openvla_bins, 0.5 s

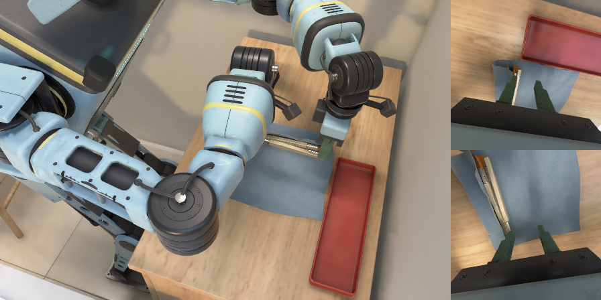R 66 -21 919, 8 63 78, -34 75 -57, 49. L 213 -9 889, -5 59 80, -34 75 -57, 36. Base. Camera 771, -1 -61 -79

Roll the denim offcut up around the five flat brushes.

128 128 128 128 128 128 113 128 128 128 128 128 128 83 127 106 128
